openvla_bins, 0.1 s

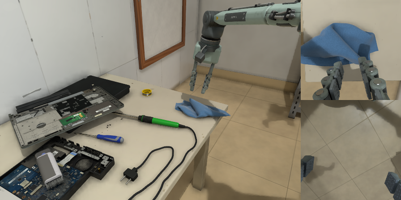R 700 -212 837, 5 86 51, -98 13 -12, 116. L 179 -50 801, -9 82 57, -95 -25 21, 29. Camera 465, -5 -86 -50

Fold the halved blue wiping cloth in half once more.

128 128 128 128 128 128 255 128 130 132 127 112 113 64
